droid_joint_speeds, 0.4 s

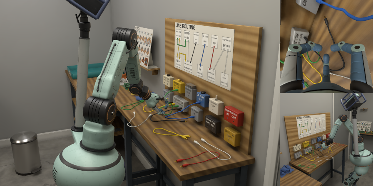R joints -47 26 123 -102 37 -39, 432 296 71, 70 -2 -71, -71 2 -70, 25, tips 0 -20 133, 18 10 133, -17 10 133. Torso joints 280. Base. Camera -280 -1251 714, 32 90 -29, 94 -35 -2

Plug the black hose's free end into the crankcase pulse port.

[0.04, 0.25, -0.63, 1.11, 0.28, -0.53, 0.82, 0.000, 0.000, 0.000, 0.000, 0.000, 0.000, 0.000, 0.000, 0.000, 0.000, 0.000, 0.000, 0.000]
